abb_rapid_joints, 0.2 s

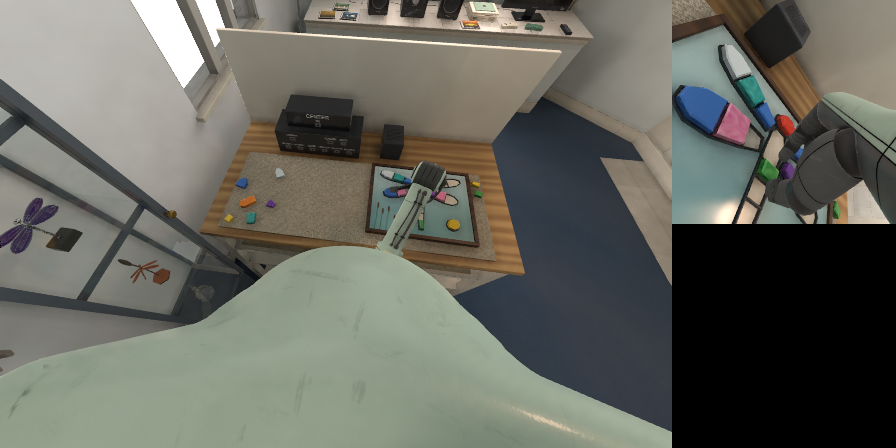R joints 24 18 105 -2 -82 -28, 629 -258 57, -2 -34 -94, 100 -6 0, 14, tips 20 33 149, 20 81 150, 8 52 88, -13 48 79. Torso joints 565. Camera 94 7 746, 47 5 -88, 12 -99 0
MoveAbsJ [24.0,18.1,105.0,-2.4,-81.7,-28.0], vmax, fine, tool0;
g_MoveTo 13.9;
Set_thumb [19.5,33.3,148.5];
Set_index [20.0,81.0,150.4];
Set_middle [7.9,51.6,87.8];
Set_ring [-13.3,48.5,78.6];
Set_torso [565.5];

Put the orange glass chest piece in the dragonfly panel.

MoveAbsJ [22.0,17.5,108.8,-2.1,-85.3,-27.4], vmax, fine, tool0;
g_MoveTo 16.2;
Set_thumb [19.5,30.4,148.7];
Set_index [20.0,81.9,149.9];
Set_middle [8.0,52.9,89.5];
Set_ring [-13.3,48.4,78.9];
